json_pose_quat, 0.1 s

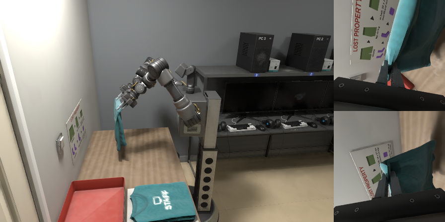R 598 -104 426, 71 18 -68, -66 -15 -74, 8. L 554 93 425, 72 17 -67, -66 -15 -74, 9. Base. Camera 271 1535 1025, -3 -92 -39, -100 3 2
{"right": {"position": [0.598, -0.104, 0.426], "rotation": [0.317, -0.718, 0.569, -0.246], "gripper": 0.008}, "left": {"position": [0.554, 0.093, 0.425], "rotation": [0.317, -0.716, 0.570, -0.249], "gripper": 0.009}, "base": [0.000, 0.000, 0.000]}

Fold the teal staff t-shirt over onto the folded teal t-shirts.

{"right": {"position": [0.598, -0.103, 0.426], "rotation": [0.325, -0.677, 0.596, -0.284], "gripper": 0.005}, "left": {"position": [0.573, 0.097, 0.426], "rotation": [0.326, -0.679, 0.593, -0.286], "gripper": 0.006}}
